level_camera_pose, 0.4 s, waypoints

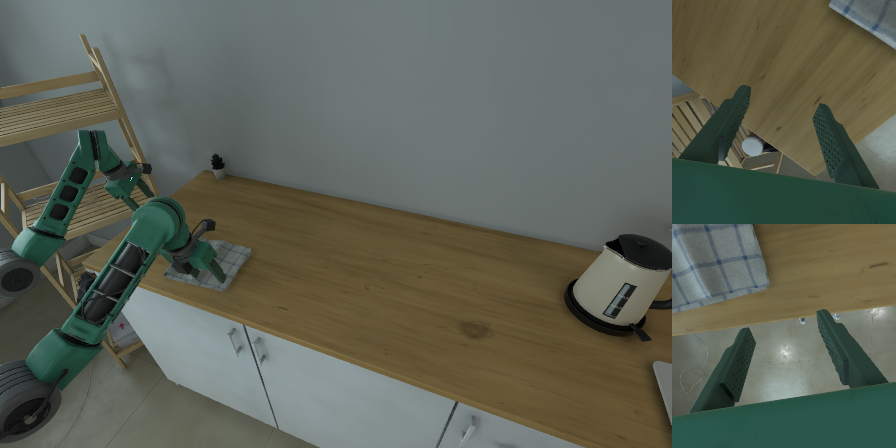R -346 662 603, 10 97 24, 96 -3 -27, 69. L -636 646 907, 14 97 21, -1 21 -98, 70. Base. Camera 1655, -2 63 77, 100 3 0
R414665401510597524596497473069 L341662477514597521499521402070 B500500500

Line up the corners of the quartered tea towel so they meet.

R414665400510597523596497473069 L340661477514597521499521402070
